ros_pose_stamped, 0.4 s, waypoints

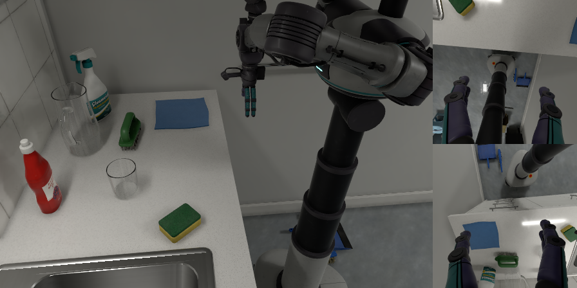R 226 -235 311, 0 0 -100, 0 100 0, 83, tips 0 -50 96, 8 49 97, -8 49 97. L 274 -32 260, 0 0 -100, 0 -100 0, 83, tips 0 50 96, 8 -49 97, -8 -49 97. Camera 431 700 715, -8 -78 -62, -99 10 1
right_pose: {position: {x: 0.2259, y: -0.2346, z: 0.3108}, orientation: {x: 0.000, y: -1.000, z: 0.000, w: 0.000}}
right_gripper: {position: 0.0832}
right_thumb: {thumb_x: 0.0000, thumb_y: -0.0498, thumb_z: 0.0961}
right_index: {index_x: 0.0076, index_y: 0.0490, index_z: 0.0969}
right_middle: {middle_x: -0.0076, middle_y: 0.0490, middle_z: 0.0969}
left_pose: {position: {x: 0.2738, y: -0.0325, z: 0.2601}, orientation: {x: -1.000, y: 0.000, z: 0.000, w: 0.000}}
left_gripper: {position: 0.0832}
left_thumb: {thumb_x: 0.0000, thumb_y: 0.0500, thumb_z: 0.0960}
left_index: {index_x: 0.0076, index_y: -0.0493, index_z: 0.0967}
left_middle: {middle_x: -0.0076, middle_y: -0.0493, middle_z: 0.0967}

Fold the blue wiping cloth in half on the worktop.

right_pose: {position: {x: 0.2262, y: -0.2346, z: 0.3055}, orientation: {x: 0.000, y: -1.000, z: 0.000, w: 0.000}}
left_pose: {position: {x: 0.2741, y: -0.0325, z: 0.2549}, orientation: {x: -1.000, y: 0.000, z: 0.000, w: 0.000}}
